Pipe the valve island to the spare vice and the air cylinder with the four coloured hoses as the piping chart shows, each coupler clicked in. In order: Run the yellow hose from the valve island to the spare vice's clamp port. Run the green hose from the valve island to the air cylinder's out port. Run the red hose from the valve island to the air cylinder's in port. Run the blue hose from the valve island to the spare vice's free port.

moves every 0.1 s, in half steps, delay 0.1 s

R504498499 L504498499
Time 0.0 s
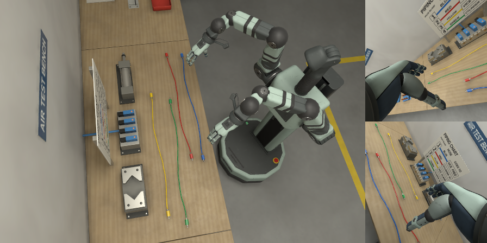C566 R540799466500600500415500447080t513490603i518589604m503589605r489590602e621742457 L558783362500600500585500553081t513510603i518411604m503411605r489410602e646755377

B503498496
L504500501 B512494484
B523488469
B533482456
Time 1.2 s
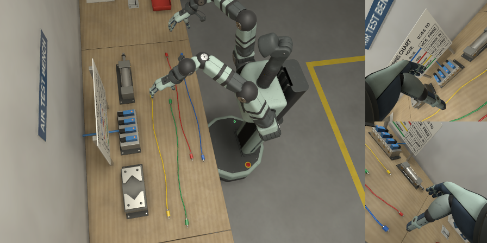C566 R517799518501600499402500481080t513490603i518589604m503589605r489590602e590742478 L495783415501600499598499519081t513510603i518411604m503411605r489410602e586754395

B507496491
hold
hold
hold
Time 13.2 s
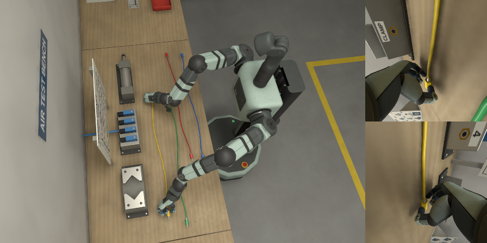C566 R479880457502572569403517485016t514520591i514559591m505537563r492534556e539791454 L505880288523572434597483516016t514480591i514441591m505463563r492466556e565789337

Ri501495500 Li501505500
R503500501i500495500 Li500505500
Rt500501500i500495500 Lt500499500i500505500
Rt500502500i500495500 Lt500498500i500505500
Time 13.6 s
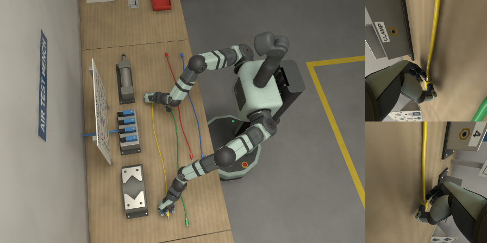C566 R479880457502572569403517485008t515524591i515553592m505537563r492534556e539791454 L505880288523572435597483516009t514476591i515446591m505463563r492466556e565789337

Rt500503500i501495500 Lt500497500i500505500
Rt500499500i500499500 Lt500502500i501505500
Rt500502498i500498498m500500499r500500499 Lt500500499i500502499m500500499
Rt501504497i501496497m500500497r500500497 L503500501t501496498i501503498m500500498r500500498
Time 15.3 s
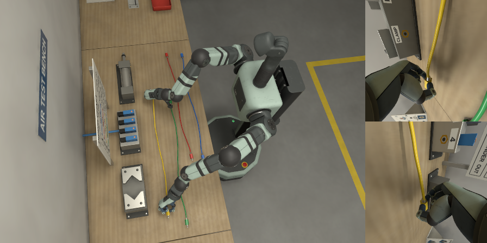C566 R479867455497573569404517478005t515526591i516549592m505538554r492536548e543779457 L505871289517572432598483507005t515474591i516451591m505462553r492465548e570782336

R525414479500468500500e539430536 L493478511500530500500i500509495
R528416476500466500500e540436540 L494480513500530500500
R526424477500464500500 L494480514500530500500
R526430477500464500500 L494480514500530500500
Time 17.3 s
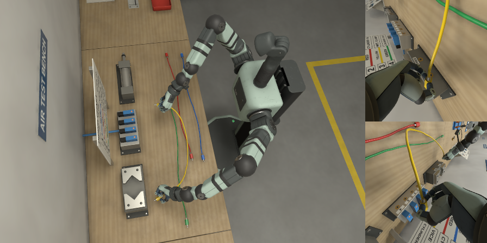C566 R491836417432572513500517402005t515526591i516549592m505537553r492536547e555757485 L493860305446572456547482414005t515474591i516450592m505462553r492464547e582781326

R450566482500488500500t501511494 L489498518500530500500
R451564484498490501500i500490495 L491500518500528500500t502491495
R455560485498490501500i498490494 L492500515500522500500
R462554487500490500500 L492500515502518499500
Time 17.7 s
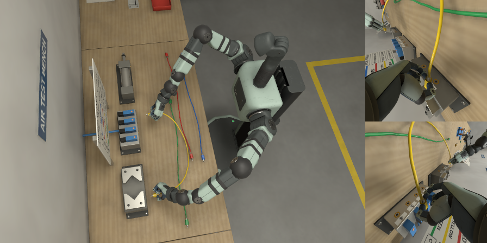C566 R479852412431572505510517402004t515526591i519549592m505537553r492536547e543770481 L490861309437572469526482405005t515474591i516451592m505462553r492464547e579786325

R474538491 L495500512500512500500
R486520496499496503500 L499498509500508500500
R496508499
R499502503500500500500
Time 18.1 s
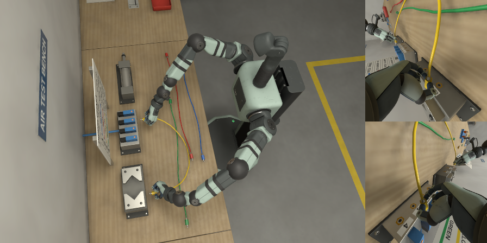C566 R473861409431572502516517403004t515526591i518549592m505537553r492536547e538779477 L488861311435572476516482403005t516474591i516451591m505462553r492464547e577789325

R501498502
hold
hold
R502516499 L501514502
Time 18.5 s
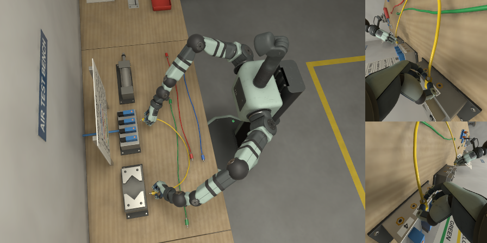C566 R472861409431572502516517403004t515526591i518549592m505537553r492536547e537780477 L488861311435572476516482403005t516474591i516451591m505462553r492464547e577790325

R500534500500502500500t502510495 L498532501
R497540499500504500500 L494540500
R495536497498504501500 L494536500499500503500
R496526499 L496526501
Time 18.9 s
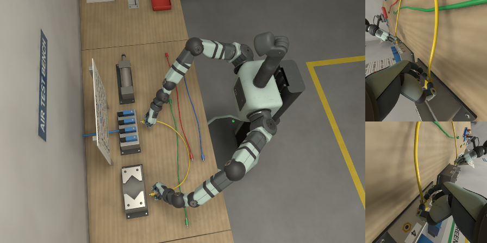C566 R471868409431572503514517403004t516526591i518549592m505537553r492536547e536784475 L487869311435572476516482403005t516474591i516451591m505462553r492464547e575795324

R499516503500502500500 L501514502
L501504504
hold
R503498501
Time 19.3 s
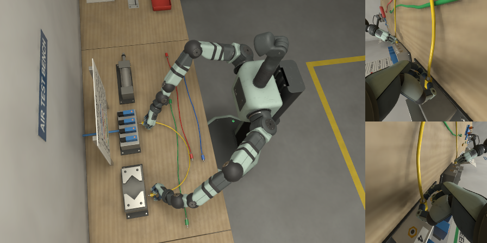C566 R471872409431572504513517402004t516526591i518549592m505537553r492536547e535787474 L486872311434571476516482403005t516474591i516451591m505462553r492464547e574798324

hold
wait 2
R497500499499496498500 L499500503
R493500498501494496500 L494502502
R491502499 L492502502
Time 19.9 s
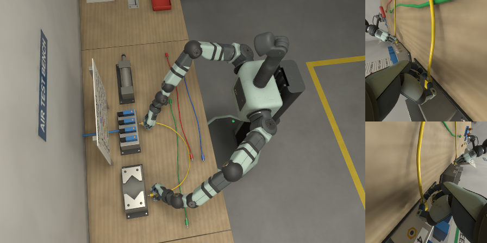C566 R470872408432573502515517403004t516526591i518549592m505537553r492536547e534787473 L485872311434571476516482403005t516474591i516451591m505462553r492464547e574799324

R492500501 L492498502
R494498502 L494496502
R494496502 L495496504
R494494502499500503500 L497494503
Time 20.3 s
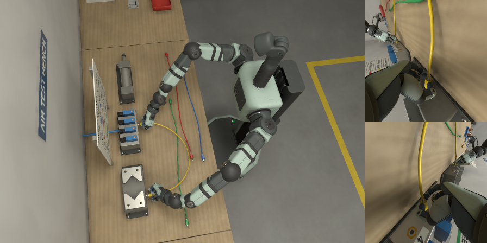C566 R468872408432574502516517403004t516526591i518549592m505537553r492536547e534789473 L483873310434572476516482403005t516474590i516451591m505462553r492464547e572801325

R496492501 L496492501
R498494501499500503500 L496492501
R496494501t502512494 Lt500488494i501510494
Rt502514493i500488493 L498494501500500500500t500486493i501512493
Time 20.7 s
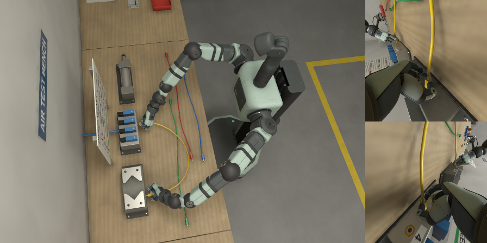C566 R467871407431573502516517403004t517526591i518549592m505537553r492536547e534789472 L482872310434572476516482403005t517474590i517451591m505462553r492464547e572802325

Rt502516491i501486491 Lt501484492i502514492
Rt502518490i502484490 Lt501482490i502516490
Rt502520488i504483489 Lt501481489i502517488
Rt501522486i504482487 Lt501480487i504518487
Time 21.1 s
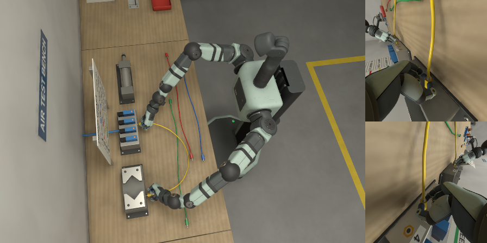C566 R467871407431572501516517403004t518526591i515549591m505537553r492536547e534789472 L482872310435572477516482403005t516474590i515451591m505462553r492464547e572802325

hold
Lt501480488
hold
hold
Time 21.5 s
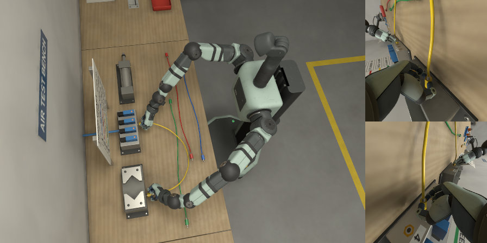C566 R467871407431572501516517403004t518527591i516549591m505537553r492536547e534789472 L482872310434572476516482403004t517473591i516450591m505462553r492464547e572802325

hold
hold
R495498504 L497498503
R491498505 L493498504
R489498504 L490496503
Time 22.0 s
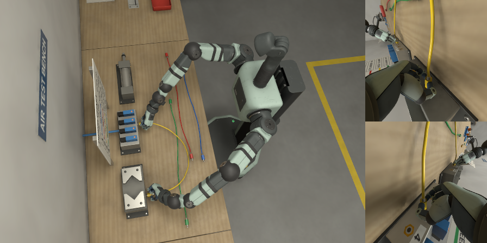C566 R467871407431572501516517403004t518527591i516549591m505537553r492536547e534789472 L482872310434572476516482403005t517473591i516450591m505462553r492464547e571802325

R486500502 L488496502
R484500503 L485496500
R482500504t499521487i504481487 L481496500
R480498504 L481496500
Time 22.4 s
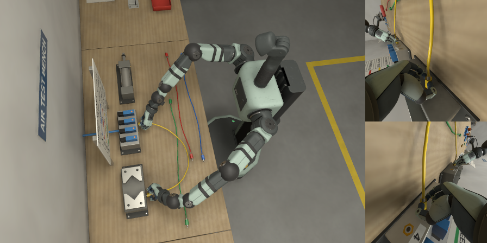C566 R466871407431573501516517403004t519527591i516549591m505537553r492536547e534791472 L481871310435572477516482403005t518473591i516450591m505462553r492464547e570805326

R478500503 L481496500
R476498504 L481496500
R476498504 L479496500
R476500504 L479496498
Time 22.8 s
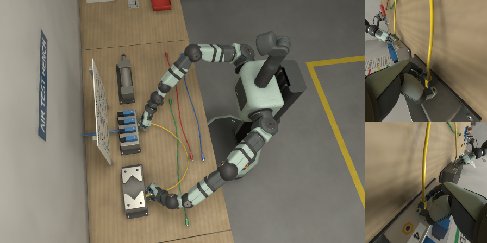C566 R465871407431573501516517403004t519527591i515549592m505537553r492536547e533792471 L480871310435572477515482403005t518473590i516451591m505462553r492464547e569808327

R478500503 L479496498
L479498500
hold
hold
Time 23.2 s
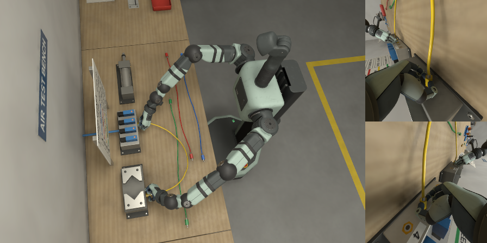C566 R464871406431573501517517403004t519527591i515549592m505537553r492536547e533793471 L479871310435572477515482403005t520474590i516451591m505462553r492464547e568810327

R489500506t497521486 L490498503
R498500507 L502498506
R505500509e500492513 L509498508
R511498509 L516498510
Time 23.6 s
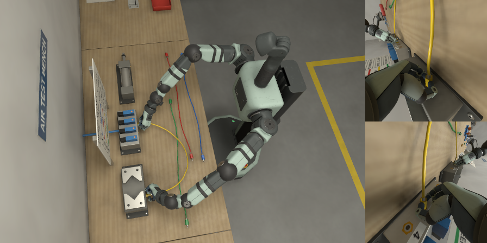C566 R464871407431572501516517403004t519527591i515549592m505537553r492536547e533792471 L479871310434572476516482403005t519474590i516451591m505462553r492464547e569807327

R509498510 L516498510
R509498508i505480484
hold
hold
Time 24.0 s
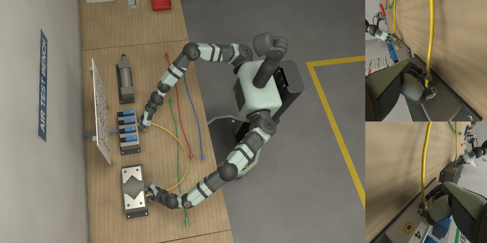C566 R465871407431572501516517403004t516527591i515550593m505537553r492536547e533790473 L479871310434571476516482403005t518474591i515451591m505462553r492464547e570803326

R504498505t500511494i503488493 L506498506t500489494i502510494
R501498502t501500500i500499500 L501498504t501500500i500501500
Rt500499500i498501500 Lt500501500i500499500
Rt500499500 Lt500501500
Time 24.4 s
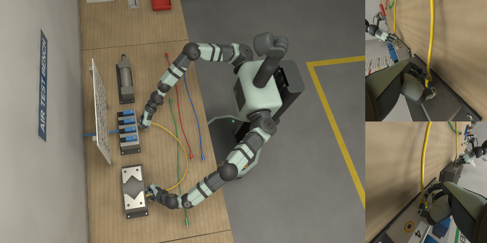C566 R464871407431572502515517403004t516527591i520549593m505537553r492536547e533791473 L479871310434572476516482403005t518474591i516451592m505462553r492464547e570804326

R501494502t500499500i498501500 L503494503t500501500i500499500
R503486501t500499500i499501500 L503486503t500501500i500499500
R514470504t500495500i499505499 L514472506t499505499i499495499
R528458510t499493499i499508498m500499504r500499504 L530458507t498507500i499490499m500501504r500501504
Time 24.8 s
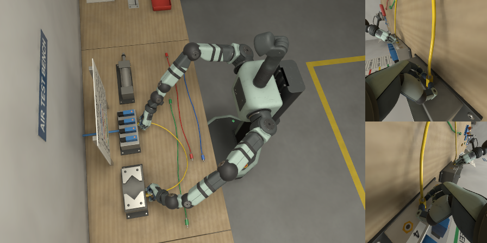C566 R465870407431572502516517403007t516525591i515552594m505537553r492536547e534790473 L480870310434572476516482403008t518476591i515449592m505462553r492464547e570804326

R541446516500506500500t498493500i499508498m500499506r500498505 L544444507500494500500t497505500i498492499m500500505e537428492
R549444522500514500500t498497499m500499506r500498506 L552440504500488500500t497502500i499496500m500500505r500501504
R543462524500526500500i500501500m500500505r500499504 L549460497500478500500m500500505r500501504
R534486527500534500500t500501500m500500504r500500503 L542486487500468500500m500500504r500501504
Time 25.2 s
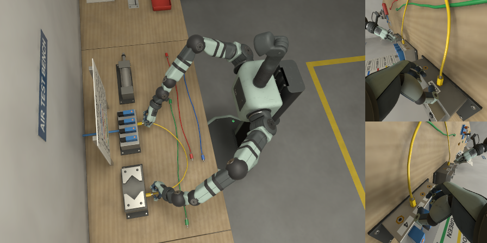C566 R473859410431572505511517402017t514518591i514560591m505536558r492534552e538778476 L488860311435571473520483404018t515481591i514440591m505463557r492465551e578788325

R527500525500536500500r500500502 L534500481500464500500m500501504
R525504526500536500500 L531504478500464500500r500500502
R528504527500536500500e511492482 L529502480499466498500
R530502528500536500500e510494480 L532500481500466500500
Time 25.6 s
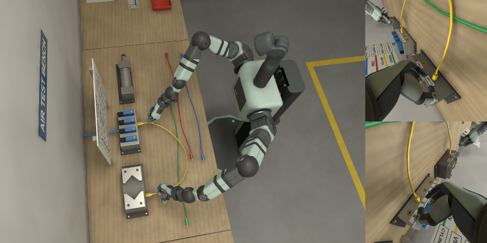C566 R479858416435572523484517403016t514519591i514560592m505536562r492534555e542772474 L496859306444571458544483412017t514481591i514441591m505463562r492466555e585779325

R529502531500538500500e510494474 L532500483500464500500
R526500529500538500500e509496470 L532500481500464500500
R524502528502536499500 L529500480500464500500
R524502530502536499500 L527502479500464500500
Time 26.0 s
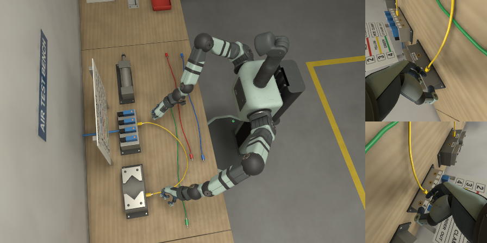C566 R485859422444573540457517411016t514519591i514559592m505536562r492534555e545770470 L503859301458572445566483427017t514481591i514441591m505464562r492466555e589774326

R526502529500538500500 L529500478500466500500
R526502529500538500500 L531498479500466500500
R526502527500536500500 L531500479498464501500
R524502528500536500500 L530500482498464501500
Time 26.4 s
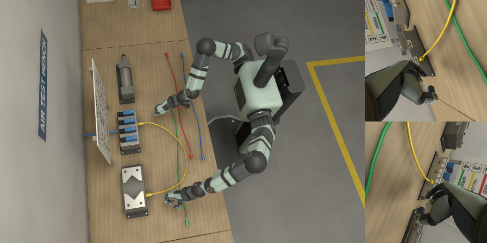C566 R491860429458572555434517427016t514519591i514559592m505536562r492534555e548770463 L510860295474572436584483448017t514481591i514441591m505464562r492466555e591771327

R524502530500538500500 L528502483500464500500
R526502529500538500500 L529504480499464498500
R526502529500536500500 L531504478499466498500e491502505
R524504530500536500500 L530502476500466500500
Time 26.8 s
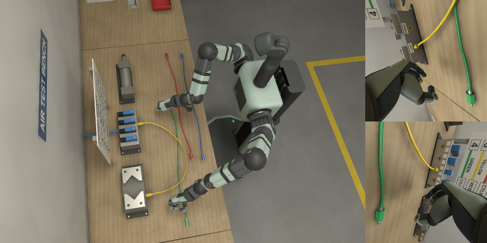C566 R497860435475573564416517448016t514519591i514559592m505536562r492534555e549771457 L517861290493572431595483473017t514481591i514441591m505464562r492466555e590769330

R527508531500536500500 L532508475500464500500
R527516533502536499500 L532514475500464500500
R527530533502532499500e497522478 L532526475500470500500
R525540532500526500500e497522478 L532534475498476501500
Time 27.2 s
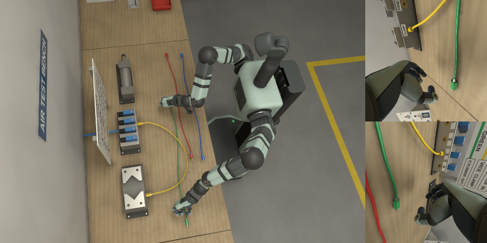C566 R503862442494572569405517473016t514519591i514559592m505536562r492534555e549774454 L524863284512572432599483499017t514481591i514441591m505464562r492466555e587770330

R521534525500518500500 L526530483500484500500
R513522515500510500500 L514520491500492500500
R507510510 L506510498
hold
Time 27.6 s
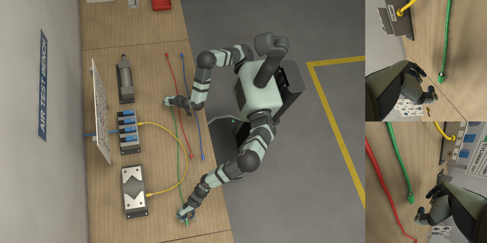C566 R507870447504572569402517487016t514519591i514559592m505536562r492534555e548778451 L529870279520572434598483512017t514481591i514441591m505464562r492466555e585774329

hold
hold
L503498501
hold
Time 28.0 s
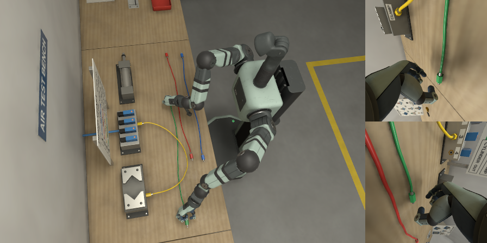C566 R508870447504572569402517487016t514519591i514559592m505536562r492534555e548778451 L529870279521572434598483512017t514481591i514441591m505464562r492466555e584774329

R503502501 L503500501
R502516499 L504512501500502500500
R501532497 L504528499500506500500
R499536498500498500500 L503534497499506498500
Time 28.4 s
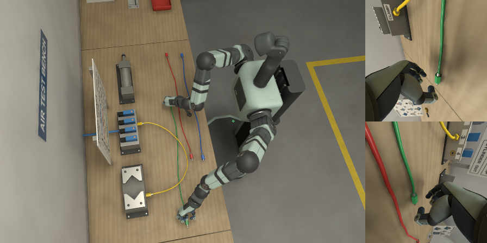C566 R508873447504572569402517487016t514519591i514559592m505536562r492534555e548779450 L529873279520572433598483511017t514481591i514441591m505464562r492466555e584775328

R499534498 L502530499500504500500
R503526501 L501520504
R503516503 L501514504
L503506503
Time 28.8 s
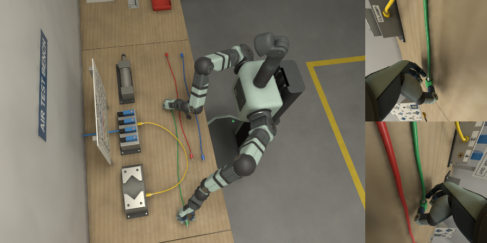C566 R507879446503572569402517487016t514519591i514559592m505536562r492534555e546785448 L529879279518572433598483508017t514481591i514441591m505464562r492466555e582779326

hold
Ri500501500
R503502501t500501500i500499500 Lt500498500i500501501
Rt500505500i500495501 Lt500495500i500505501
Ri500496501
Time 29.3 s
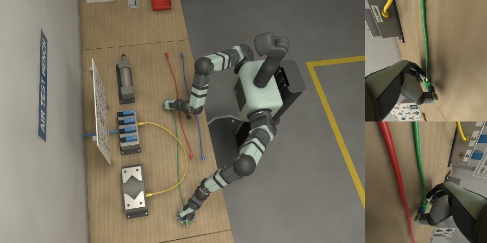C566 R507880446503572569402517487015t514520591i514559591m505536562r492534555e546785447 L529880279518572433598483508016t514481591i514441592m505464562r492466555e582780326

Ri500495500 Li501505500
Rt500502500i501495500 Lt500498500i501506500
Rt500502500i501495500 Lt500498500i501506500
Ri500495500 Lt500498500i500506500
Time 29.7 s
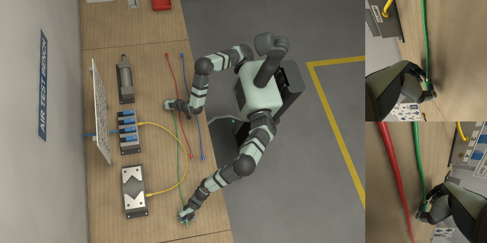C566 R507880446503572569402517487008t514524591i515554592m505536562r492534555e546785447 L529880279518572433598483508008t514476591i515447592m505464562r492466555e582780326

Rt500503500i500495500 Lt500497500i500506500
Rt500498500i500499500 Lt500500499i500502499
Rt500501499i500498499 Lt501497498i501504497m500500499r500500499
Rt501504497i501496497m500500498r500500498 Lt501495497i501506496m500500497r500500497
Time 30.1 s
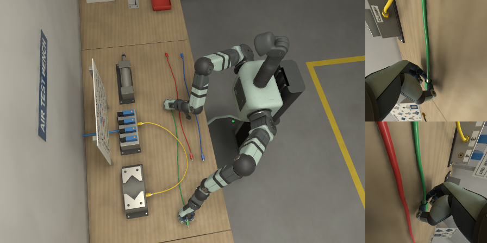C566 R507880446503572569402517487006t514524591i515551592m505536562r492534555e546785447 L529880279518572433598483508006t514476591i515450593m505464562r492466555e582780326

Rt501506497i501494497m500500497 Lt501496498i501503498
Rr500500497 Lt500499499i500501499m500500497
Ri501494498m500500497 Lm500500497r500500498
Rt500505498m500500497r500500498 Lr500500498
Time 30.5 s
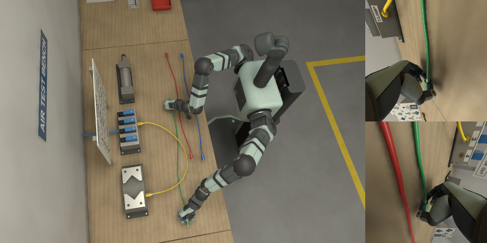C566 R507880446503572569402517487005t515526590i515550591m505536559r492534553e546785447 L530880279518572433598483508006t514475590i515450591m505464559r492466552e582780326

Rr500500498 Lm500500498
Rt500506498i501494498m500500497r500500498
R503498503t501508497i502492497r500500498 L501494504t500498499i500503499r500499499
R503486503t502515493i503486492r500501498 L499476511500502500500t501495498i501506498m500499499
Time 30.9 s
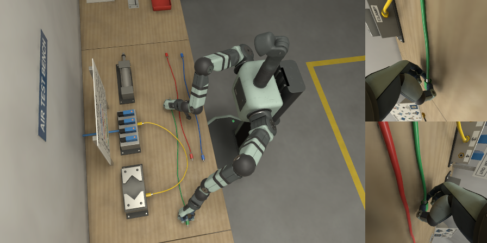C566 R507880446503572569402517487005t514526590i515550591m505536556r492534550e546785447 L529880279518572433598483508006t514475590i515450591m505464556r492466551e582780326

R501470504500498500500t502518491i503484490m500501498 L497458524500506500500t501492496i502508496m500499498r500499498e515472508
R502454506500494500500t502514493i502488493r500501498 L495450544500512500500e519466513
R502448508500490500500t501510495i502491495m500501498 L494456559500518500500t501490496i502510496m500500498r500499498e516464518
R499452509500482500500 L492472572499524498500m500500498e508472518
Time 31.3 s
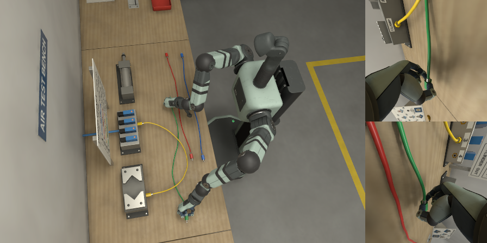C566 R507873447501572569403518483004t515526591i515549591m505537554r492535548e547780450 L528872285514572432599483501005t515475590i516451591m505463555r492465549e585774328

R492458509500476500500r500501499 L486486582500528500500r500499498e502480514
R492468509500474500500 L485494585500528500500i500509495e498486513
R493474511500474500500 L488496586500528500500
R494474513500474500500 L488494588500530500500
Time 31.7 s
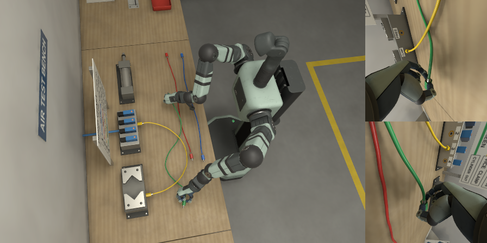C566 R505864448489572568408518466005t515526591i517549591m505537553r492536547e550771456 L525869303500572430597482481005t515475591i517452592m505463553r492464547e587769332

R495474512500474500500 L488492588500530500500
R495476512498472501500 L488492588500528500500
R494478513498472501500 L485494585500528500500
R492478513500474500500 L481494586502528499500e486496515
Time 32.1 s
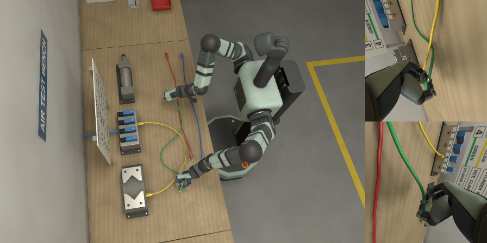C566 R503859450474572564417517447005t515526591i517549591m505537553r492536547e551765465 L521868322484572432590482460005t515475591i516452592m505463553r492464547e585765336

R491480511500474500500 L481494586502526499500e482498516
R491484511500472500500 L481494586501526502500e478496524
R488486514500472500500 L479494586501524502500e474498529
R488490514498474501500 L478494587500522500500e471498533
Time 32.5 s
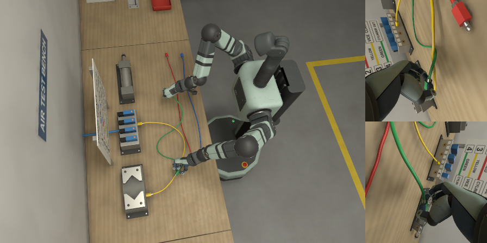C566 R501855452461572558430518431004t515526591i517549591m505537553r492536547e552760476 L516867341470572437580483443005t515475591i516452592m505463553r492464547e582764341

R487492513498474501500 L477496585500522500500
R485496513500472500500 L474498582500522500500
R483500512500472500500 L471498579500522500500
R483504512500472500500 L471498579502522499500
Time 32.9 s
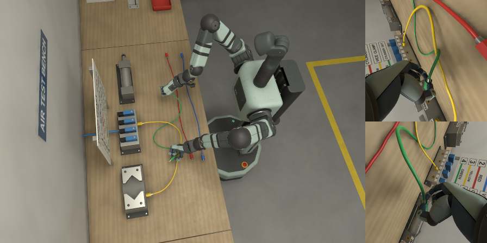C566 R497854454450572548445517418004t515526591i517549591m505537553r492536547e552760490 L510866359460572443569482430005t515475591i516452592m505463553r492464547e575763349

R483504512499472498500e492528572 L471498581502522499500
R481504512500474500500 L471498581500522500500
R481504514500474500500 L472498583500522500500t502488494i501510494
R481504512500472500500 L474496582501522502500t502486493i501512493
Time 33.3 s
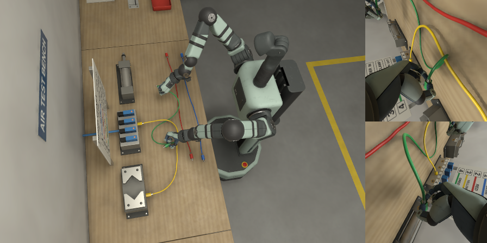C566 R492855457442572537463517409004t515526591i517549591m505537553r492536547e551765505 L503866377452572450556482419005t514475591i516452592m505463553r492464547e570764357

R481504512500472500500 L473494578501522502500t503484491i502514491
R481504512498472501500 L474498578500522500500t503482490i502515490
R481506512498472501500 L473498578500522500500t503480488i502517488
R476506512501472502500 L470498577502522499500t504478486i504518486e476522529
